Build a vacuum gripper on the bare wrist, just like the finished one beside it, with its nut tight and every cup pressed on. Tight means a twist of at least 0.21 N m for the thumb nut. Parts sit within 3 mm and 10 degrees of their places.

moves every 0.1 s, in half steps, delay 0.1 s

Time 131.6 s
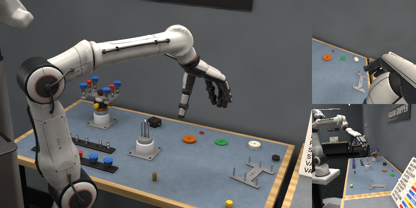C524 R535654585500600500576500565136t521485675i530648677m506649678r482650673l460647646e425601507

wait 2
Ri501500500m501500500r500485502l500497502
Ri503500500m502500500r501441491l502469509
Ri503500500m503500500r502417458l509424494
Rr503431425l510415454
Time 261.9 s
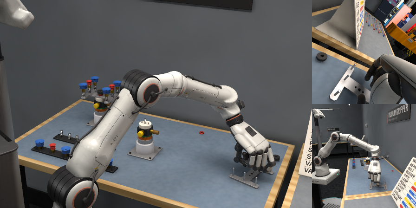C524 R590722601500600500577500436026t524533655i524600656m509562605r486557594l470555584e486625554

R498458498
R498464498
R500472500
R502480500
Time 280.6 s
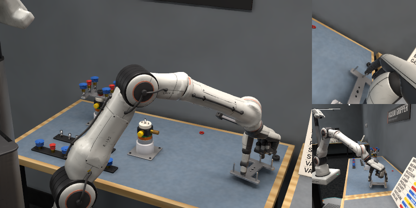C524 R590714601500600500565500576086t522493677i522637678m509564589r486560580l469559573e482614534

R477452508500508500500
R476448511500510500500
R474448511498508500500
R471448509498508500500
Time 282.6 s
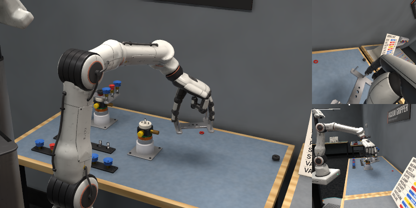C524 R531681626501600501600499504086t522493677i521636678m509564589r486561579l469559573e446602530

R428484530496528503500
R430486527497526505500
R432492527499526504500
R439498522498522502500
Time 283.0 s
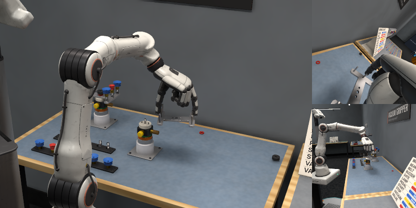C524 R515677632501600501599499483086t522493677i521636678m509564589r486561579l469559573e446603537

R447502520498516502500
R452504517499514504500t499508501i501493501
R454504515499514504500
R454504517498512502500
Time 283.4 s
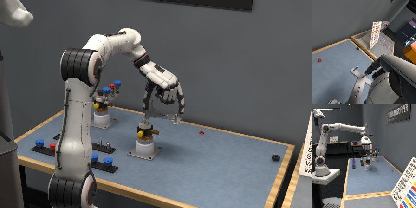C524 R504678637501600501595500470085t522494677i521636678m509564589r486561579l469559573e445605542

R454504517498512502500
R456506514498514502500
R456510514500514502500
R463508511500510502500
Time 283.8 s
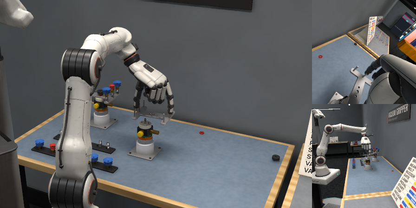C524 R494680641500600500592500460085t522494677i522636678m509564589r486561579l469559573e444607549

R473502507500506502500
R486498503
hold
R499496496500500500500
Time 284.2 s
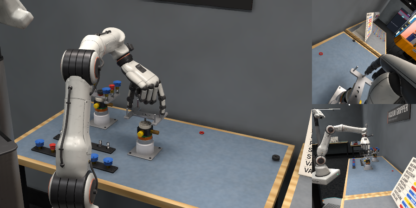C524 R489681643500600500590500456085t522494677i522636678m509564589r486561579l469559573e443607550

R499496496
hold
hold
hold
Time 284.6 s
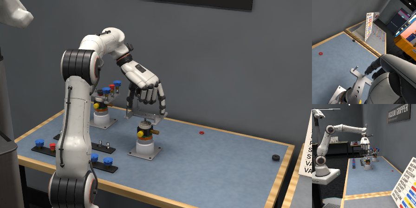C524 R489681643500600500590500456085t522494677i522636678m509564589r486561579l469559573e443607550

R501498496
hold
hold
R502496498
hold
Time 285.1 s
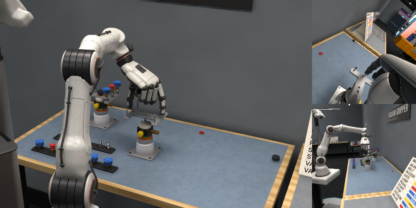C524 R490681643500600500590500456085t522494677i522636678m509564589r486561579l469559573e443607550

hold
R499498496
R497498494
R495500495500502500500
R495500497
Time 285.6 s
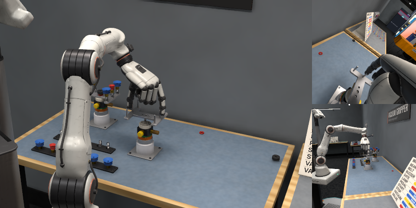C524 R489681642500600500590500456085t522494677i522636678m509564589r486561579l469559573e443607550

R497502496
R497500496
hold
R500498498
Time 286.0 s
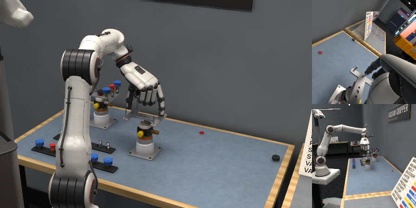C524 R488682642500600500589500455085t522494677i522636678m509564589r486561579l469559573e443607550

hold
R500498498
hold
hold
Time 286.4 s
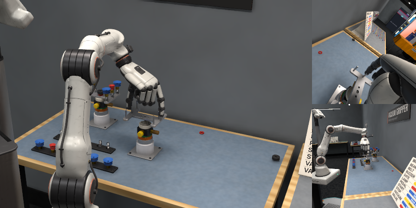C524 R488682643500600500589500455085t522494677i522636678m509564589r486561579l469559573e443607550

R502498498
hold
R501502496
R501504496
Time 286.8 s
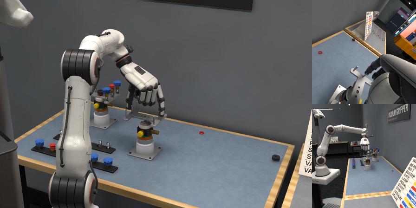C524 R488683642500600500589500455085t522494677i522636678m509564589r486561579l469559573e443607550

R502504498
R500504498t501507502
R499504496
R499504496
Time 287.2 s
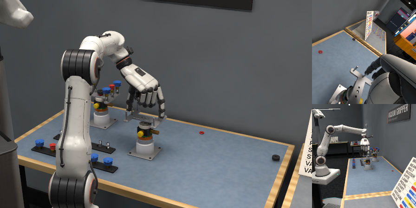C524 R489684642500600500589500455085t522493677i522636678m509564589r486561579l469559573e443608551

R500502498
R500504498
R500502498
R502502498
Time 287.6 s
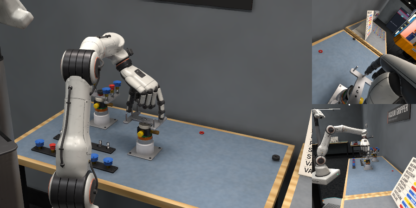C524 R489686643500600500589500455085t522493677i522636678m509564589r486561579l469559573e443608551

hold
hold
R499496496
hold
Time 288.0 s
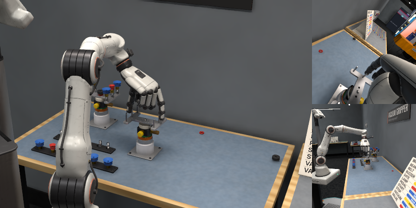C524 R489686643500600500589500455086t522493677i522636678m509564589r486561579l469559573e443608551

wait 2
R500498498
R500500498
R499502496
R499504496
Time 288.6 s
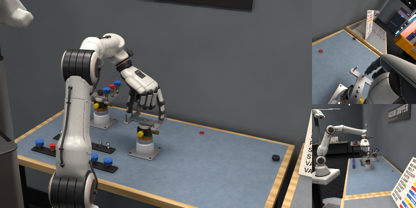C524 R489686643500600500589500455085t522493677i522636678m509564589r486561579l469559573e443608551

R500504498
R500502498
R499500496
hold
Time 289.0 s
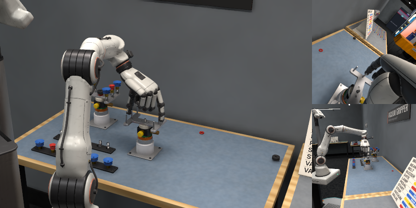C524 R488688643500600500589500455085t522493677i522636678m509564589r486561579l469559573e443608551

hold
Rt499507501i500493501l500500499
R502500498
hold
Rt500505501i500494501
R499500496t500502500i500498500
Rt501500500i500501500
Rt500499500i500502500
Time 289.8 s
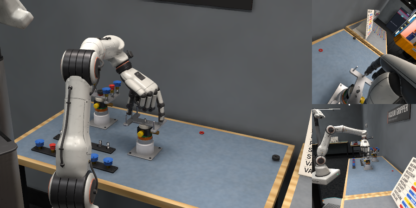C524 R488688642500600500589500455084t522494677i522635678m509564589r486561579l469559572e443608551

Rt500498500i500502500
Rt500498500i500502500
Rt500495499i500506500m500499502r500499502l500499502
Rt500494499i500509499m500499508l500499504
Rt499494498i500508498m500499508r500497509l500498504
Rm500500509r500498506l501498508
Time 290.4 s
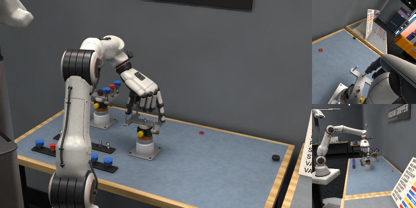C524 R488688642500600500589500455096t522487676i521646677m509563594r486560581l469558575e443608551

Rm500499508r500497509
Rm500499507r500499507l501499506
Rt500499500l500499503
hold
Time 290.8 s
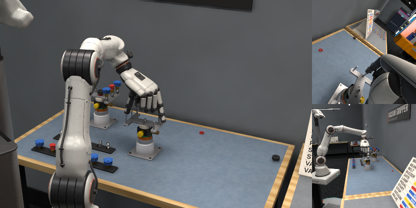C524 R488688642500600500589500455097t521485675i521645677m509562604r486557592l470556583e443608551

Rr500500501l500500501
Rl500500501
hold
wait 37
R502488498
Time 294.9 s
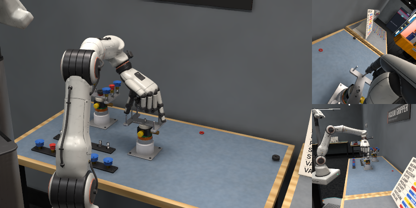C524 R488688642500600500589500455098t521484675i521645677m509562605r486557593l470555584e443608551

R502478498
R501468496
R500464498
R505462503500496500500
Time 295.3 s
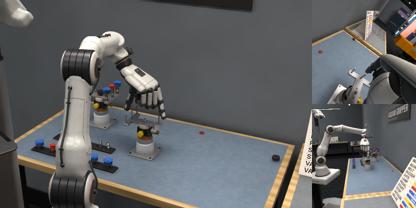C524 R489682642500600500589500455098t521484675i521645677m509562605r486557594l470555584e443607550

R512466508500490500500
R523472514500480500500
R532478520500470500500
R535484522500464500500
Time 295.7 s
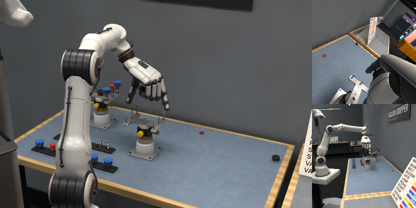C524 R493676646500600500595500469098t521484675i521645677m509562605r486557594l470555584e444607549

R537488524502464500500
R530490519502472500500
R521490514502480500500
R511494506
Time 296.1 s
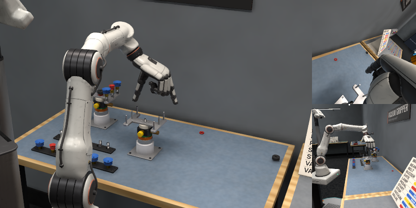C524 R500674651500600499600500490098t521484675i521645677m509562605r486557594l470555584e445607548

R504496499504496499500
hold
hold
hold
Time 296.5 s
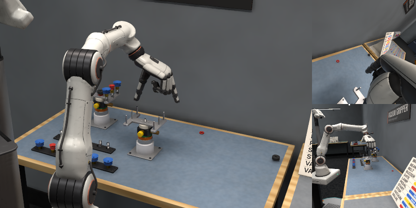C524 R500674651500600500600500492098t521484675i521645677m509562605r486557594l470555584e445606547

hold
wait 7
R509504504500492500500t500503501i500499500
R521512512500484500500i500497501
R534518520500474500500t500506502i500495502m500500497r500501497l500501498
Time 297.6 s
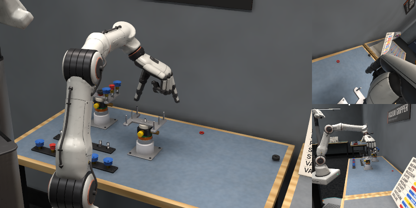C524 R502675652500600500600500496095t521486676i522642678m509562605r486557594l470555584e446606547

R545522524500468500500t500503501i500499500m500500501r500500501l501500500
R550526525502464500500t500507500i500494499m500500501r500500501
R550526527502464500500t500510500i500491499
R548524528504464499500t500510499i500491499l500500501
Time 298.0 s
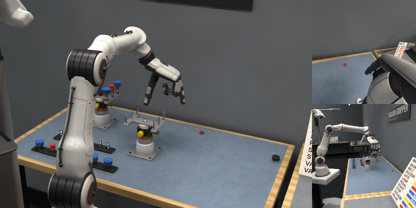C524 R511681658499600499598501520084t522493677i522635679m509562605r486557594l470555584e450607549

R548524528504464499500t500510500i500490500
R550522525504464499500t500511500i500488500
R550522527504462499500t500512500i500488500
R550522529504464499500t500511500i500489497
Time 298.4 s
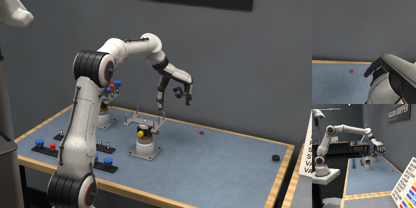C524 R520686664499600498590501543066t522505677i522623678m509562605r486557594l470556585e453609551

R550522529504464499500t500510500i500488488
R550522525506464499500t500509496i501488481
R549524523506464499500t500509490i502489483
R545528522504468499500t501510483i502490491
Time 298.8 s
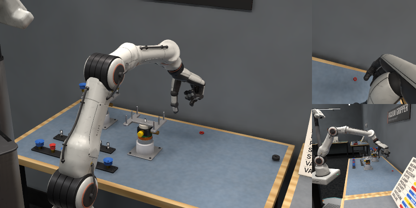C524 R532692671500600498572501569040t522521675i523603662m509562605r486557594l470556585e463614556

R539532523504474499500i501497497
R532536520504482501500t500505490i500496500
R528540519504488501500t501508494i500497500
R527544515502490500500t500504500i500499500
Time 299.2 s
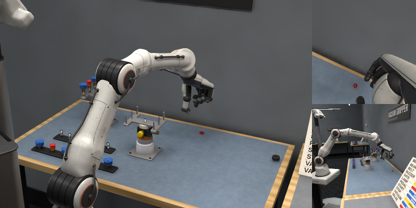C524 R539699676500600499559501581028t523530659i524597657m509562605r486557594l470556585e468619561

R525546516502490500500t500502500i500497499m500500498r500500498l500500498
R523548516504492499500t500498498i500499499m500500501r501500500l500500499
R523548516504492499500t501501497i500499500m500500501r500500501
R525548514502492500500t501502498r500500501l500500501
